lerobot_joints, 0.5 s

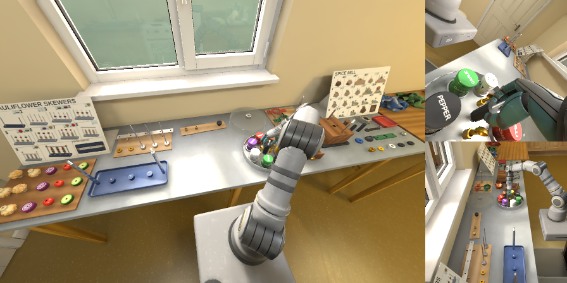R joints 38 39 -9 77 35 91 -135, 411 -229 81, 0 1 -100, 16 99 1, 18, tips 12 23 104, 18 54 105, 3 53 105. Torso joints 446. Base. Camera 16 142 635, 64 -13 -75, -20 -98 0
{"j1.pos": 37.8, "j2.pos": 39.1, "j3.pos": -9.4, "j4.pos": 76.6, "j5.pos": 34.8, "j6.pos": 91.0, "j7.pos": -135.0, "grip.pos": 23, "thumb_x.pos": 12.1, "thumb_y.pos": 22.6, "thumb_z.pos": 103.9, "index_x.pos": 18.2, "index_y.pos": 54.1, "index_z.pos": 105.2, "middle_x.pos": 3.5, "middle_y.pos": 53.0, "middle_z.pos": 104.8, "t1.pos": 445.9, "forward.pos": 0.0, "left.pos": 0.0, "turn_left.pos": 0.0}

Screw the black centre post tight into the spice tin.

{"j1.pos": 32.9, "j2.pos": 14.5, "j3.pos": -15.1, "j4.pos": 114.0, "j5.pos": 55.5, "j6.pos": 44.4, "j7.pos": -96.8, "grip.pos": 4, "thumb_x.pos": 14.2, "thumb_y.pos": 37.1, "thumb_z.pos": 100.1, "index_x.pos": 17.0, "index_y.pos": 44.6, "index_z.pos": 102.2, "middle_x.pos": 3.4, "middle_y.pos": 49.4, "middle_z.pos": 103.7, "t1.pos": 445.8, "forward.pos": 0.0, "left.pos": 0.0, "turn_left.pos": 0.0}
